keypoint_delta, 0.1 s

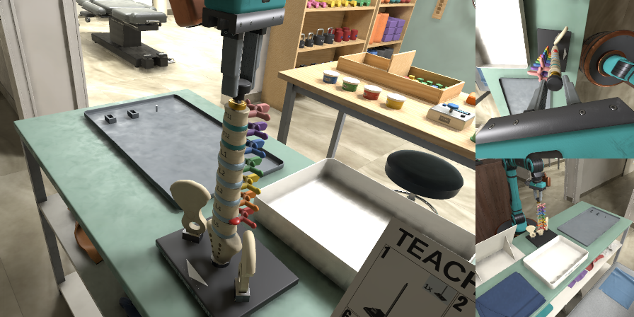R 18 155 449, 0 100 0, -56 0 -83, 30. Camera 1268, 5 52 85, 99 -10 0

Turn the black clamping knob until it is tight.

R500500501500500491500500507
